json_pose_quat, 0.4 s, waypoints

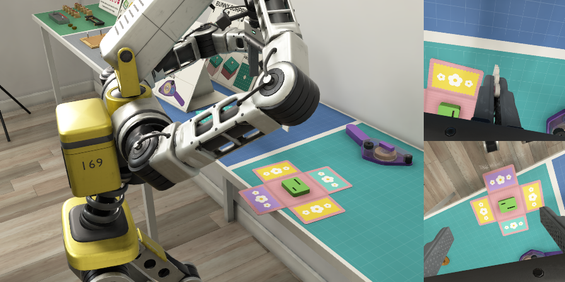R 313 -135 323, 0 0 -100, 0 100 0, 110. L 464 67 118, 0 1 -100, 99 12 0, 4. Base. Camera -92 -1053 713, 26 84 -47, 95 -32 -5
{"right": {"position": [0.313, -0.135, 0.323], "rotation": [0.001, 0.000, -1.000, 0.000], "gripper": 0.110}, "left": {"position": [0.464, 0.067, 0.118], "rotation": [0.002, -0.664, -0.748, -0.004], "gripper": 0.004}, "base": [0.000, 0.000, 0.000]}

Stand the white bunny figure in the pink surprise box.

{"left": {"position": [0.427, -0.066, 0.090], "rotation": [0.002, -0.679, -0.734, -0.001]}}
